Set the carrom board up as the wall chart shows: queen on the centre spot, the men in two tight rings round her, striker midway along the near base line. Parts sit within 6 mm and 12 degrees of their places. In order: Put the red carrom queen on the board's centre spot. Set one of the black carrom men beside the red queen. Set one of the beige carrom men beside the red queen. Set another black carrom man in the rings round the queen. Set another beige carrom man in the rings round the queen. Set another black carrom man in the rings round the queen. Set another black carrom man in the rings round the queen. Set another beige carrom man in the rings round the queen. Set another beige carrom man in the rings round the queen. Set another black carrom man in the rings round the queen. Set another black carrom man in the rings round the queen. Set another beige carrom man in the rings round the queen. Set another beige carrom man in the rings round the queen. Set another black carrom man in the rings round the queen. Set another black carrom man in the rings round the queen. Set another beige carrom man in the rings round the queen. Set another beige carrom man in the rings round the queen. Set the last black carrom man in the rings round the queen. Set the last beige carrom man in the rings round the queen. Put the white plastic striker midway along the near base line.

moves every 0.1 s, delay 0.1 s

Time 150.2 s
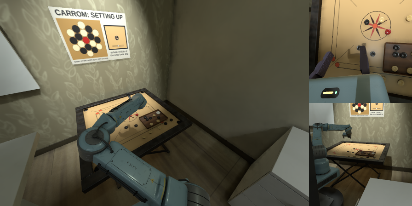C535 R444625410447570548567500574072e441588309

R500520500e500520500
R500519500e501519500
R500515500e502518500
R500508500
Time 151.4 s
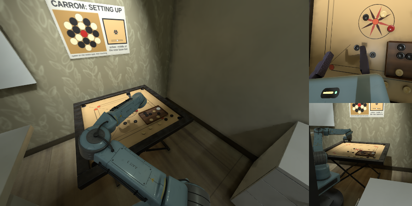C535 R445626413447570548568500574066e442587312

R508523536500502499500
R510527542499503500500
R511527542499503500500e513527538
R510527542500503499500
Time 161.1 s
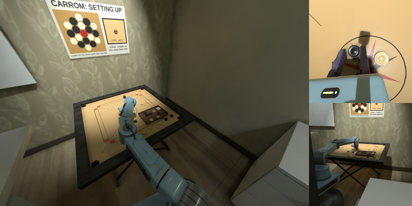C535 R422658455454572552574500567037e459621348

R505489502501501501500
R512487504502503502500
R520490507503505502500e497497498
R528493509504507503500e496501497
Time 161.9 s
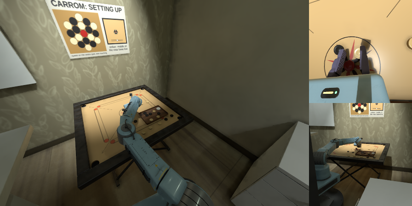C535 R437653461456565562582500557037e457619347

hold
R500500500
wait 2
R500504500
R500507499500500501500
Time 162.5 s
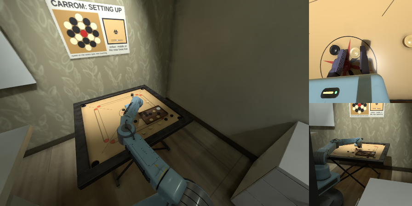C535 R438654461457565563582500557037e457620347

R500509499
R499508500
R499506500
R499503499
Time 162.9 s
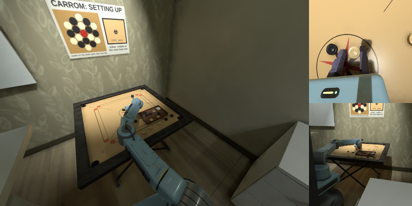C535 R438658461456564563582501557037e457622347

hold
hold
R500500500500500500490
hold
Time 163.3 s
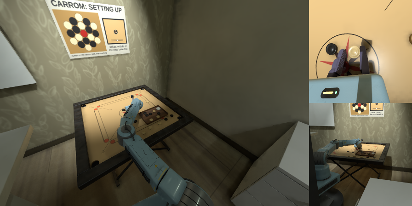C535 R437658460456564563582501557035e457622347

hold
R500500500500500500494
hold
hold
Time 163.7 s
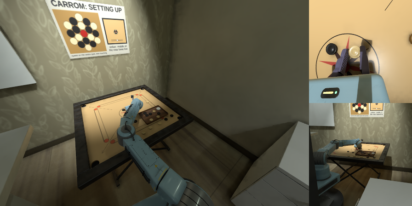C535 R437658460456564563582501557030e457622347

R500499500
R499495500
R499490500500498500500
R496488498500494500500
R493490497500490500500
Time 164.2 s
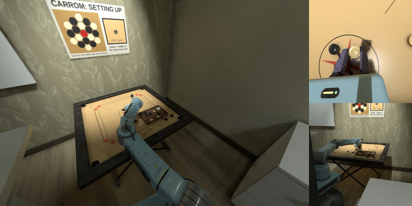C535 R437655460454564561580500560030e457619347

R490495497500486500500
R489499497500484500500
R488500496500483500500
R489499495500484500500
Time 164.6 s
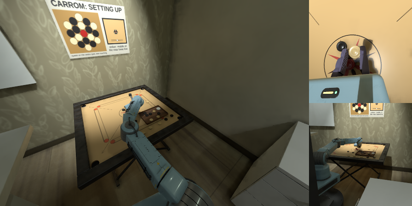C535 R432653459442564550565500576030e462617351

R493501497500488500500
R495502498500492500500
hold
hold
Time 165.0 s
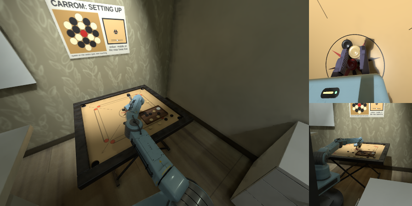C535 R430654458436564542555500584030e466617355

hold
R500504500
R500507500
R499510499
R498508497
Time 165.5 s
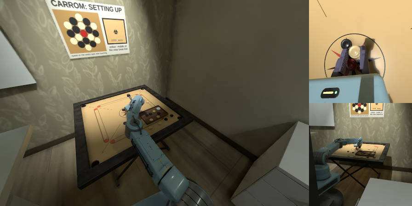C535 R430656458436564542555500584030e466618354

R498506497
R500502499500500500515
R500501500500500500507
hold
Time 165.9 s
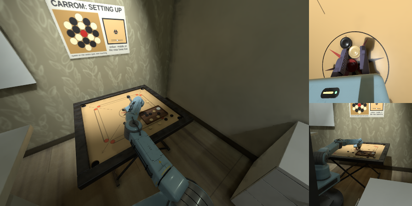C535 R429658457436564542555500584038e465619354

hold
R501499500
R502495500
R506489500500501500500e498496497
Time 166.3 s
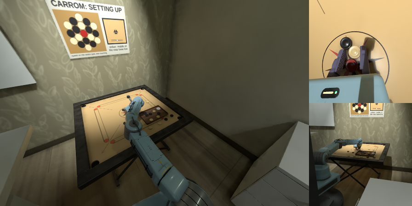C535 R429658457436564542555500584037e465618354

R515484497500505500500
R524483493500508500500
R534488488500511500500
R542496487500513500500
